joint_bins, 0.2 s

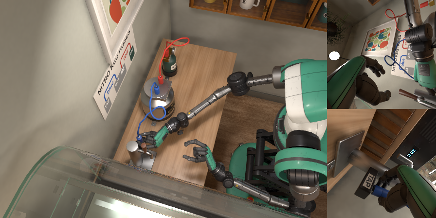R joints 68 6 -72 59 -22 -6 -6, 724 126 129, 99 10 -14, -10 100 1, 18, tips 4 30 123, 23 62 125, 5 64 126, -10 43 56, -22 42 51. L joints -12 12 -1 129 -33 19 -4, 494 171 222, 99 10 7, -2 72 -70, 42, tips 15 -18 125, 23 -75 126, 6 -75 126, -10 -40 66, -21 -39 60. Torso joints 205. Base. Camera 424 642 1441, 15 -47 -87, -97 -23 -5

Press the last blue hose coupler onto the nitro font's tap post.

134 132 121 136 135 122 130 8 128 128 128 128 128 128 128 128 128 128 128 128 128 128 128 127 128 128 129 128 128 128 110 128 128 128 128 128 128 128 128 128 128 128 128 128 128 128 128 128 128 128
